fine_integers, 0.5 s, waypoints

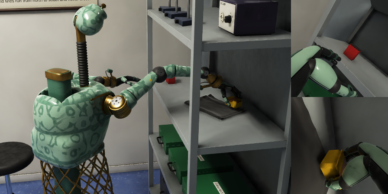R 504 -517 40, -8 -53 -85, 92 -36 13, 45, tips 13 10 105, 17 67 105, 3 68 105. L 499 51 36, 29 -94 -18, -96 -29 0, 69, tips 12 2 105, 17 -80 106, 3 -80 105. Camera -1054 -1148 665, 76 55 -34, 59 -81 -1
50450,-51682,3959,22400,14667,-5217,4455,1264,1028,10466,1737,6676,10534,333,6811,10538,49886,5139,3614,15736,-11611,13149,6897,1224,163,10462,1738,-7997,10568,300,-7992,10537

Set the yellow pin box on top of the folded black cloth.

50937,-52403,2963,22414,14667,-5214,2986,1367,2980,10155,1765,5430,10412,349,6078,10413,49936,5132,3588,15741,-11608,13147,6959,1231,164,10460,1731,-8052,10556,306,-8010,10537
